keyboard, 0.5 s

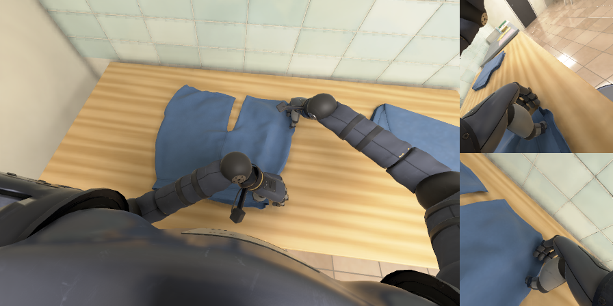R 238 594 449, -1 100 0, 4 0 100, 43, tips 15 17 125, 21 74 125, 4 75 125, -12 75 122, -27 75 109. L 116 591 133, 1 100 0, -99 1 16, 37, tips 15 -20 124, 21 -72 125, 4 -72 125, -12 -72 122, -27 -76 109. Base. Head 14 63. Camera 1411, 0 89 45, 100 0 0

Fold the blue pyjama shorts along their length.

R> f3 x17 thumb 0 5 -1 index 0 -7 0 middle 0 -8 0 ring 0 -8 0 little 0 -8 0 L> x16 thumb 0 -4 0 index 0 8 0 middle 0 8 0 ring 0 9 0 little 0 7 0
